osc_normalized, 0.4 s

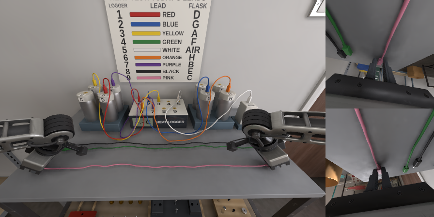R 373 -380 819, -1 -57 -82, 100 -2 0, 11. L 396 393 818, 2 64 -76, -100 3 0, 18. Base. Head -3 31. Camera 130 -4 1193, 85 -4 -52, -4 -100 0

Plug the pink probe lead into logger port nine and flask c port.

[0.000, 0.000, 0.000, 0.000, 0.000, 0.000, 1.00, 0.000, 0.000, 0.000, 0.000, 0.000, 0.000, 1.00, 0.000, 0.000, 0.000, 0.000, 0.000]
